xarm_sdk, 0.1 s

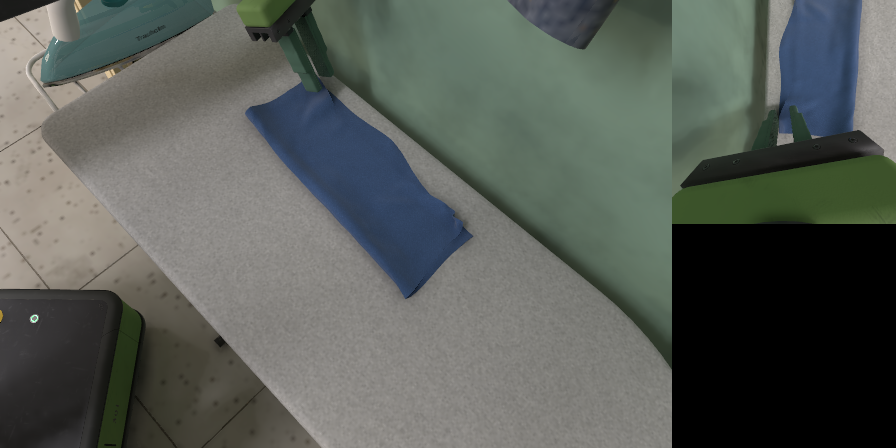R 401 -709 915, -23 -40 -89, -85 53 -2, 22. Camera -92 -706 1462, 43 -5 -90, 0 -100 5
arm.set_servo_cartesian([400.5, -708.8, 915.1, -178.6, -27.1, -122.9])
arm.set_gripper_position(168)

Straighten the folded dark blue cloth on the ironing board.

arm.set_servo_cartesian([354.9, -745.8, 934.0, -180.7, -35.6, -118.7])
